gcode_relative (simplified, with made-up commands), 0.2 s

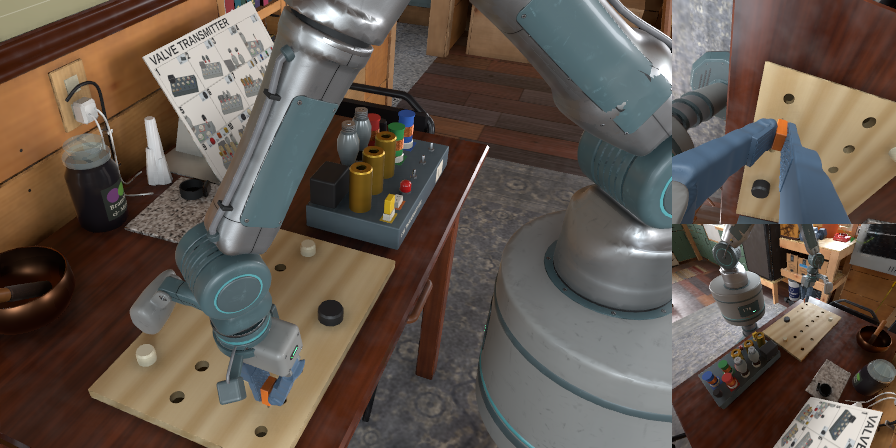R 334 357 74, 5 -20 -98, 98 22 0, 11. Camera -32 693 696, 48 -64 -59, -80 -60 0

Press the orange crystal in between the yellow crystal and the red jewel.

G91 G1 X9.7 Y-46.9 Z10.4 A0.0 B0.0 C0.0 S0.0
